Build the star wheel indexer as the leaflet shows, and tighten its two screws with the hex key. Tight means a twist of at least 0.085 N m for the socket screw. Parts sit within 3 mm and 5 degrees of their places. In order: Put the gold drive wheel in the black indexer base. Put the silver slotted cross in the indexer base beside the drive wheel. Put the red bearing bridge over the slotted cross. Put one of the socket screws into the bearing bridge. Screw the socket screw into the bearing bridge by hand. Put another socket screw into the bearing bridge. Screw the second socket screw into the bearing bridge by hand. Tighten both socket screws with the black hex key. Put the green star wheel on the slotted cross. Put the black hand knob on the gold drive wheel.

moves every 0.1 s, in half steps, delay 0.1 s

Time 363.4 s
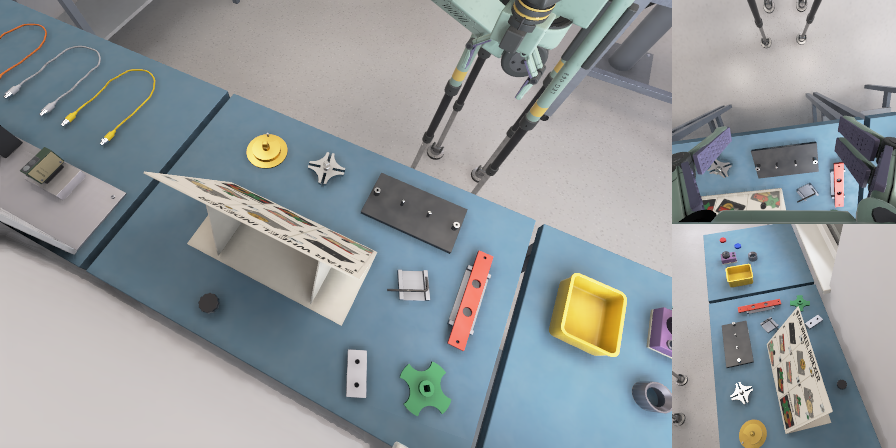C566 R584631393500600500582500442120e547614464

hold
B503498500
B511492500
B523484500
B534476499
B542470499
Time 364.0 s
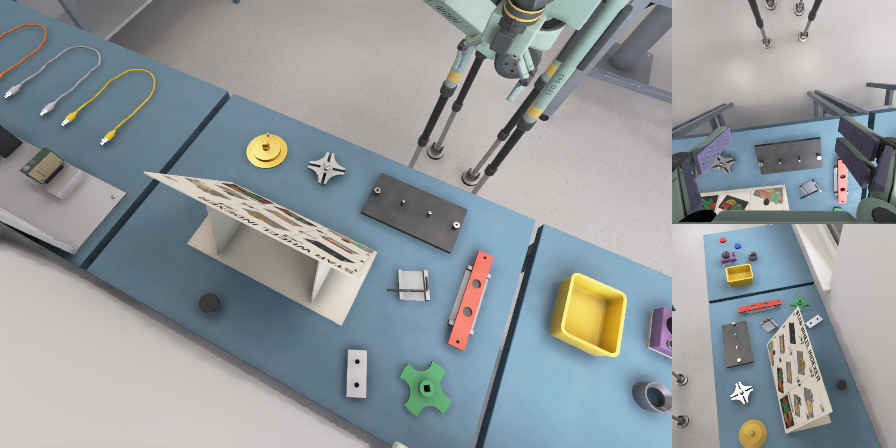C566 R574631390500600500581500442120e537614460

B547466500
B549465500
B550465499
B548466499
B542469499
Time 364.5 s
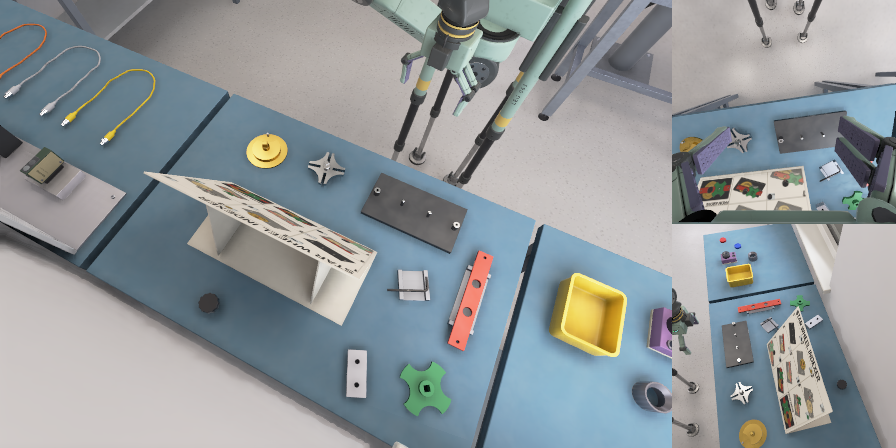C566 R543631380500600500581500442120e507614450

B533476500
B524483500
B513491500
hold
hold
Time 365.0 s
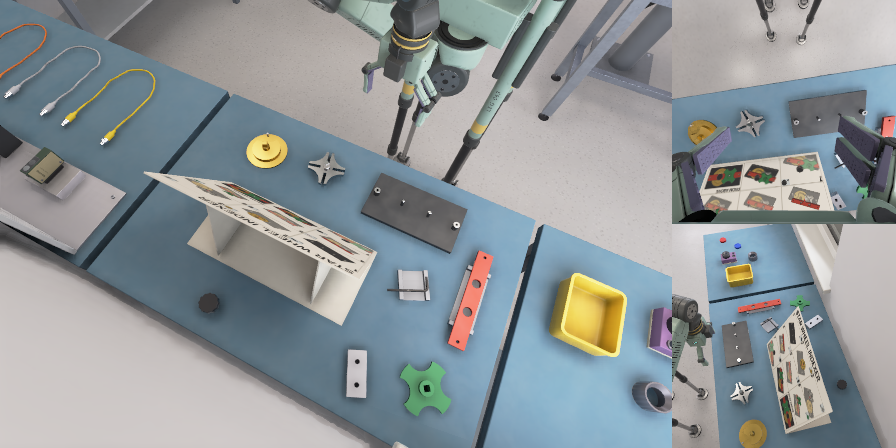C566 R529631375500600500581500442120e494614446

hold
hold
hold
hold
R487500500500504500460
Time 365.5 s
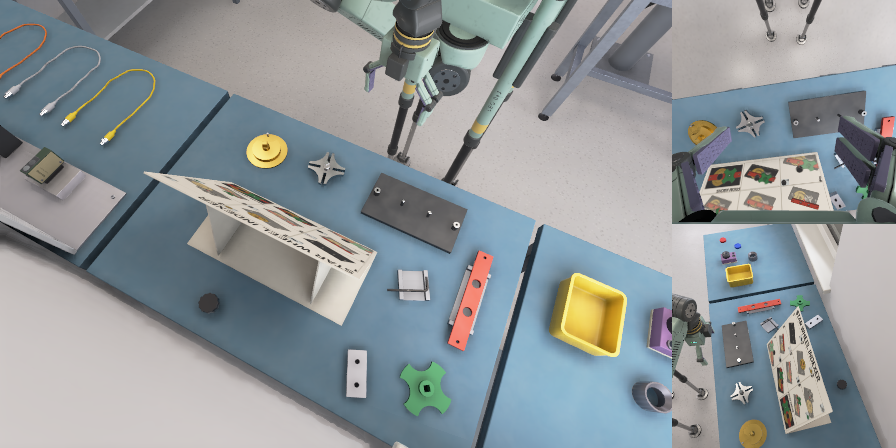C566 R530631376500600500581500442120e494614446

R472500500500508500460e504500517
R456504503500512500460
R446506504500516500460e506502529
R431510508500520500460e507504536
R424512512500524500460e511504541
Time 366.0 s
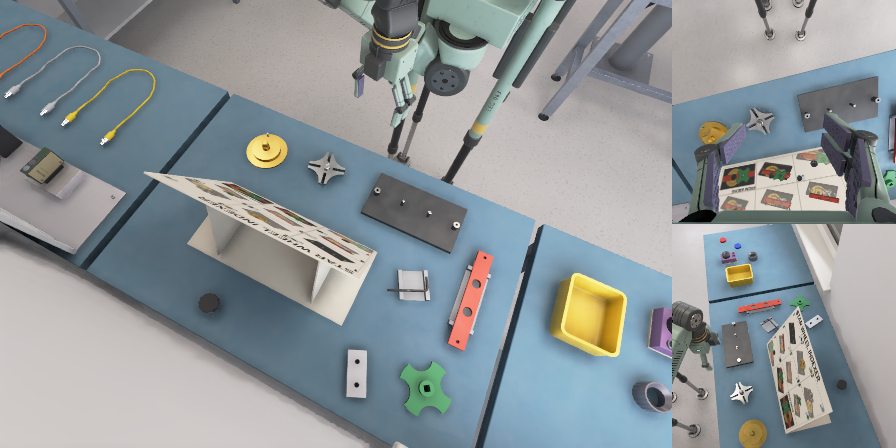C566 R517633376500600500573500432084e495615453

R422516513500524500460e520492546
R421520514500524503465e520490543
R422522513500524503500
R425522510498522501500
R430524509498522501500e500514516
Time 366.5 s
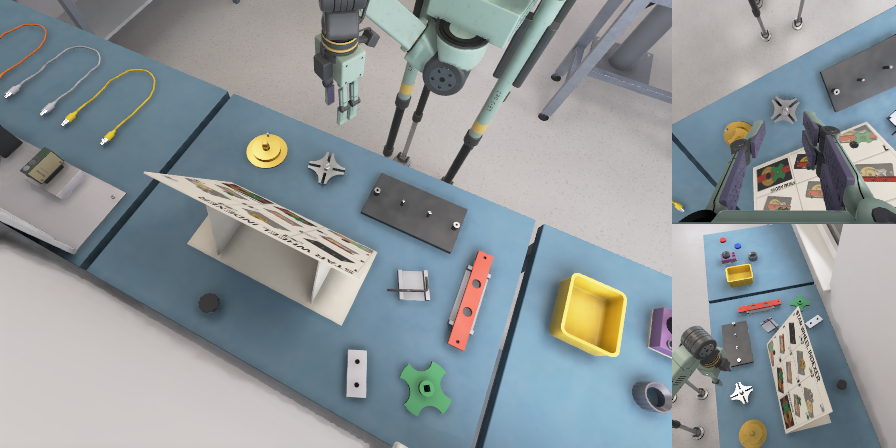C566 R496638380501600500557499418039e497616461

R434526511501524502500
R434528511501524502500
R432532512498524501500
R435532513498524501500
R436532514501524502500
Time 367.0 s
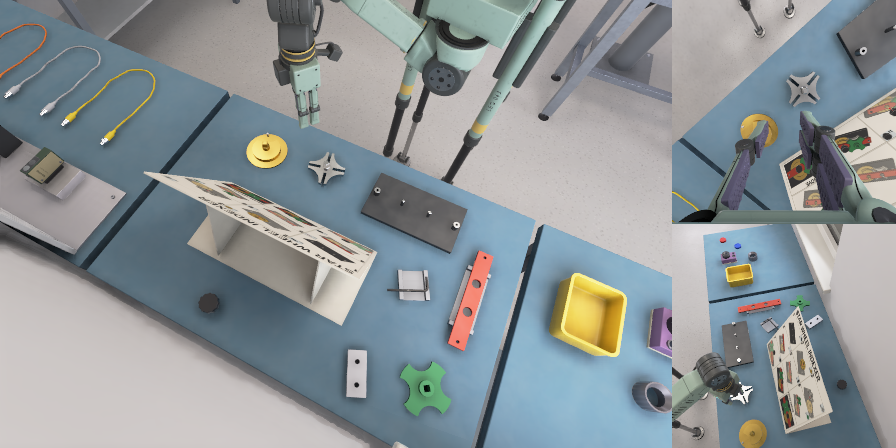C566 R478646383501600500537499407040e497620464

R439536512501522502500
R439542512498522501500
R441546513498522501500
R443548513501524502500e498516507
R452548514501522502500
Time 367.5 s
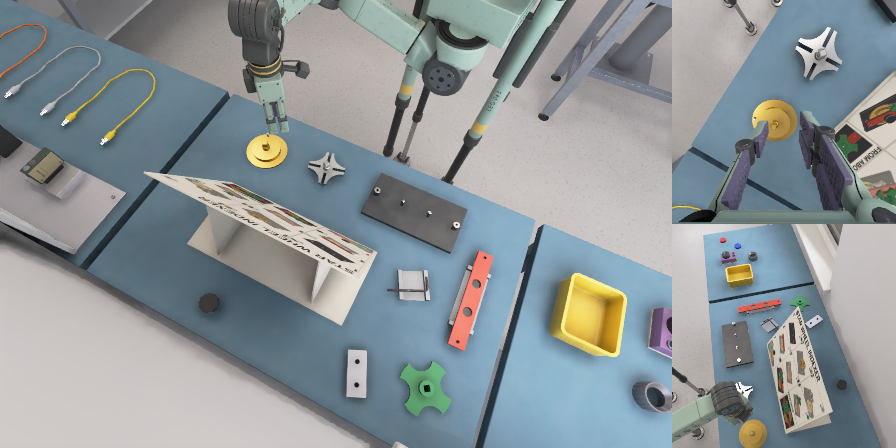C566 R462657386501600500516500401040e495625465

R459544513500518503500
R466536510498514501500
R477526506500510500500
R488514502
hold
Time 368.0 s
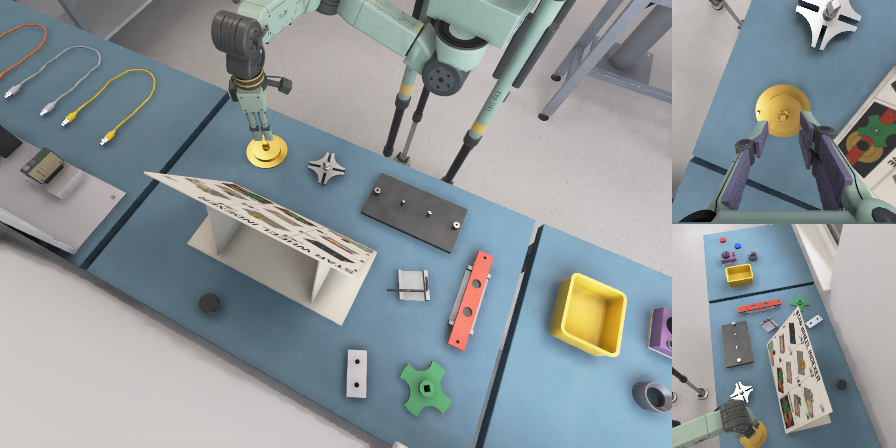C566 R454666388501600500505500400040e494629466

hold
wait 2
R498506501498500501490
R497516500
R496526501
R496532501
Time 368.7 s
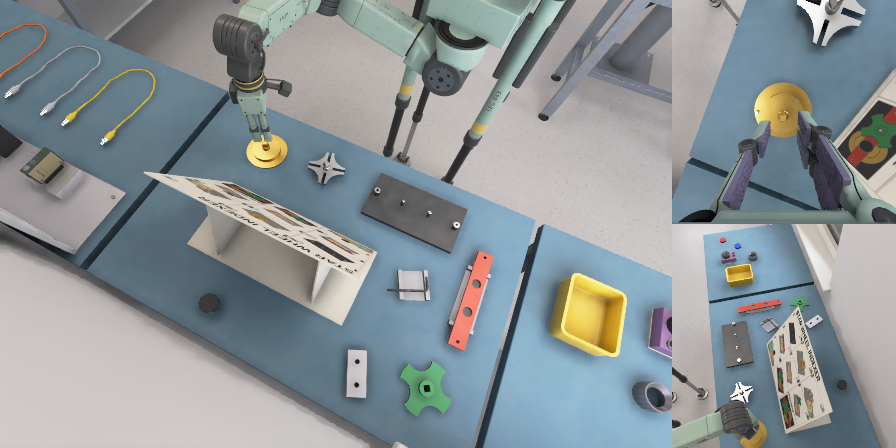C566 R454669388500600500505500400029e494630466

R497538500
R497538500
R497538500
R499536498
R500528500
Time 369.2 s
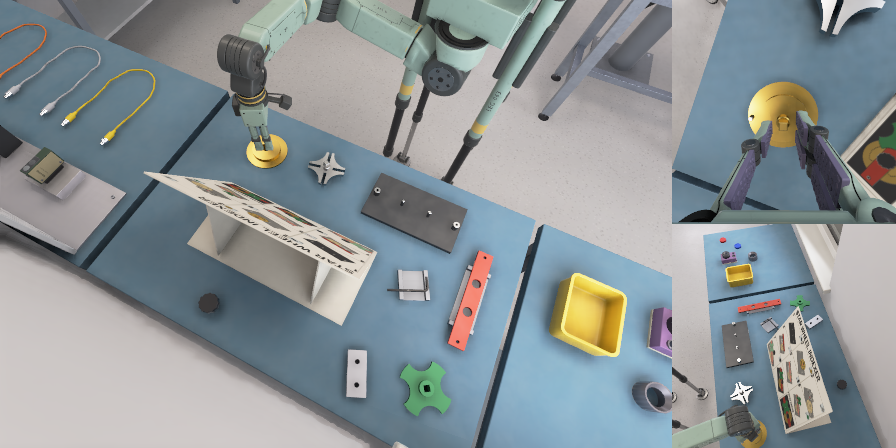C566 R453680388500600500505500400030e493636468

R502520499
R502510499
hold
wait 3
R500502500
R500504500
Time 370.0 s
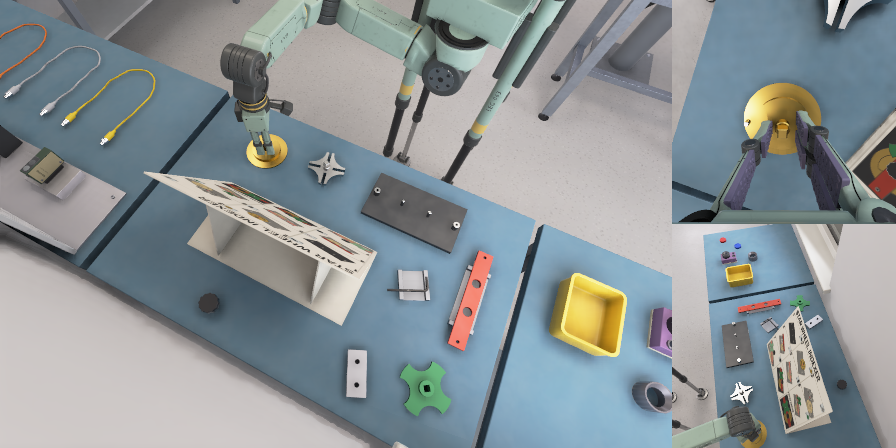C566 R453682388500600499505499400030e493637468

R500504500
hold
R500502500
R500504500
hold
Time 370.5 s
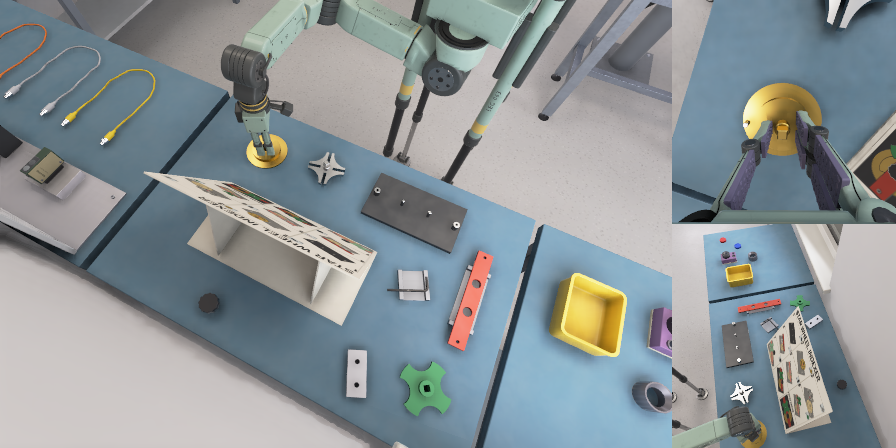C566 R453683388500600499505499400030e493638468

R500502500
R500502500
R500504500
R500504500
hold
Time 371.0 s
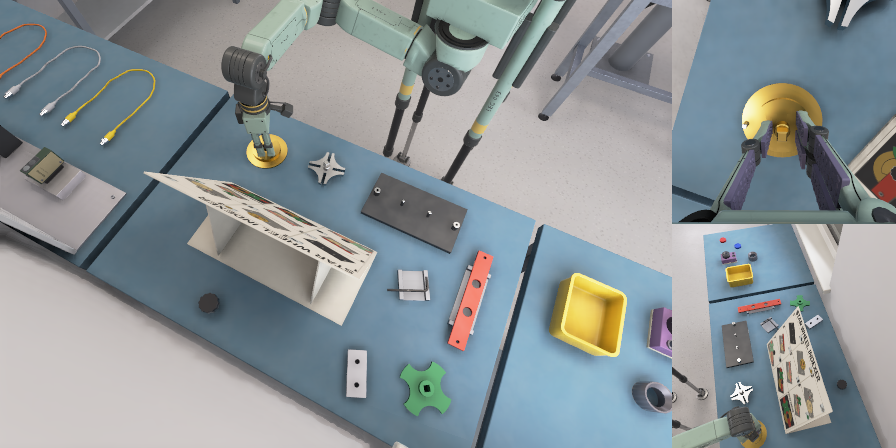C566 R453683388500600500505500400030e493638468

R500504500
R500506500
R500500500
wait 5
R500500503500500500470
R501500504
R501500504
hold
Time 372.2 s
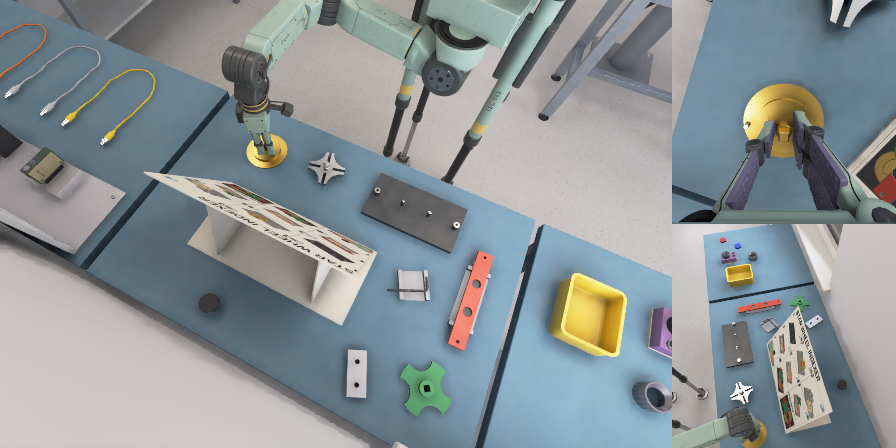C566 R453683389500600499505499400020e493638469

hold
hold
hold
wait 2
R500484500
R501466502
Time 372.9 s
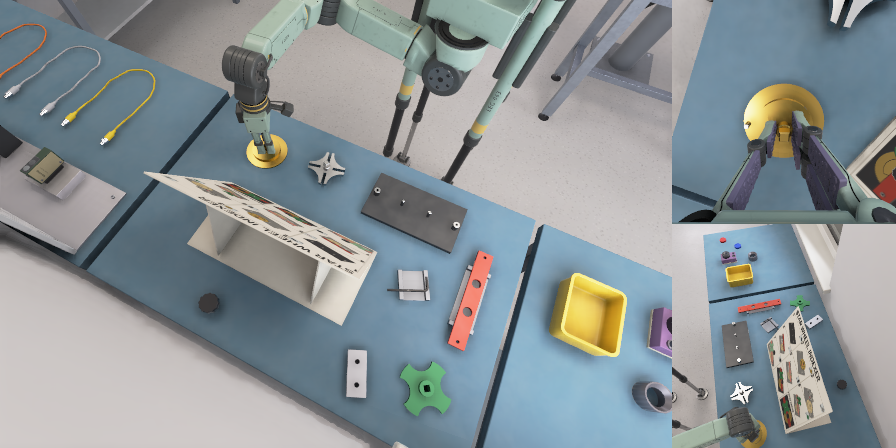C566 R453683389500600500505500400019e493638469

R503446500500496500500e510450494
R506434498500494500500e514438491
R516440494501488502500
R529454488501482502500
R550468479500480500500
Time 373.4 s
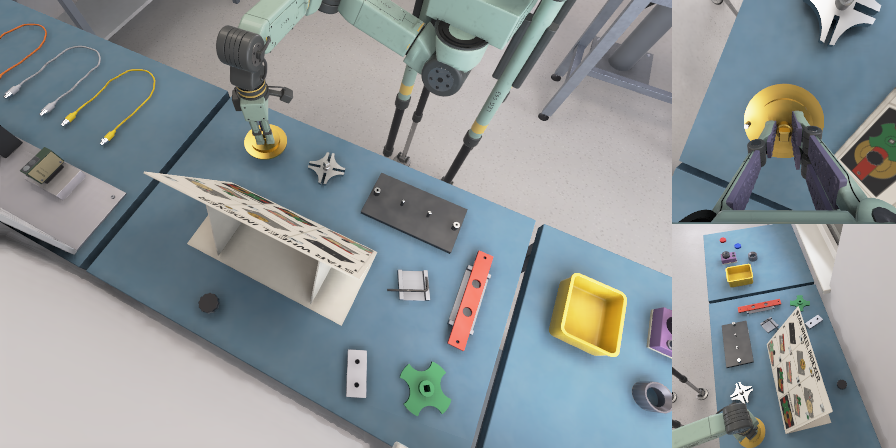C566 R456670388500600500512500401019e495627467

R571470470500478500500
R580474465500476500500
R582480461499476498500
R576488463499476498500
R571494464500476500500e496490483
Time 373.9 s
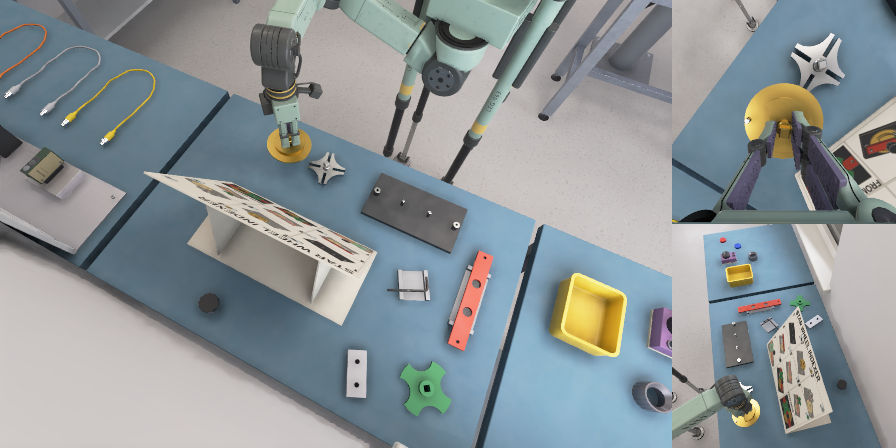C566 R475665379500600500532500405019e495625465

R571496467500474500500
R571496467499474498500
R568496466499476498500
R571498464500474500500
R571498464502474499500
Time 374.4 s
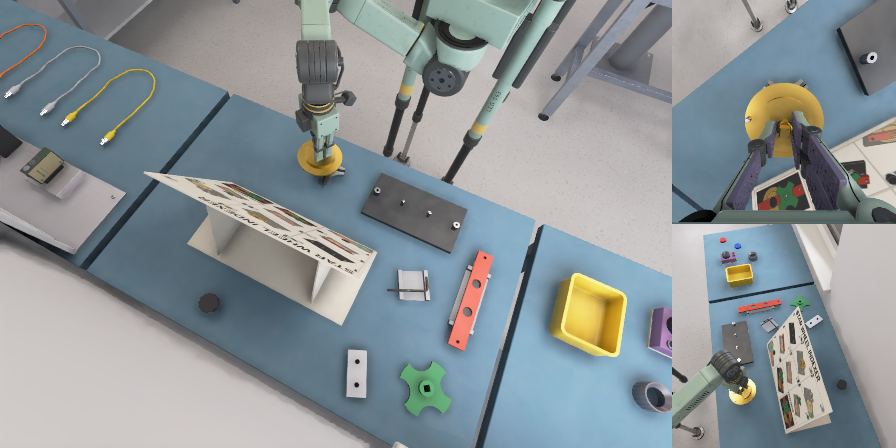C566 R494665370499600500554500416019e493623458

R571496464502474499500e492488460
R570498462499474498500
R572500461497474500500e483506449
R570502465499476498500
R570502468500476500500
